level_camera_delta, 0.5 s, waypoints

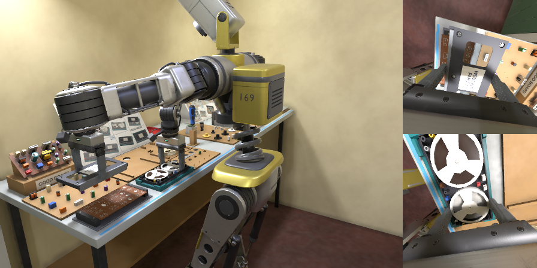R -127 466 1104, 0 100 0, -84 0 55, 86. L -347 372 847, 0 100 0, -84 0 54, 101. Base. Camera 1304, -1 30 95, 100 2 0

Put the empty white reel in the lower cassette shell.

R500489500500500500509 L500500500500500500494
